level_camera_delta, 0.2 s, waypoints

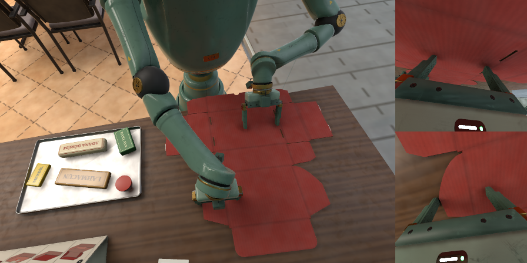R 30 666 141, 6 100 0, 99 -6 9, 110. L 205 664 412, 6 80 -59, 100 0 10, 110. Base. Camera 1482, -4 86 50, 100 5 0

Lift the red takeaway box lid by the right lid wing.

R506502500500500499500 L500512499502500500501 B500500500
